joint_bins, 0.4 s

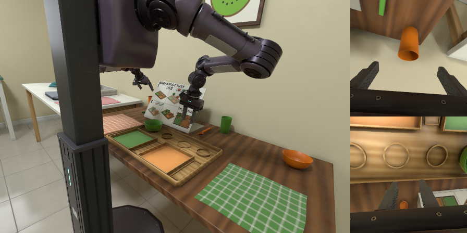R joints 52 49 -78 117 -74 -27 143, 352 -121 135, 4 17 -99, -11 98 16, 39. L joints 7 43 8 82 -44 -41 60, 593 504 181, 62 15 -77, -25 97 -1, 110. Torso joints 843. Base. Camera -315 -597 415, 73 61 -31, 66 -75 7

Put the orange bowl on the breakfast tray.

130 165 136 129 129 140 86 97 128 128 128 128 128 128 128 255 128 128 128 128
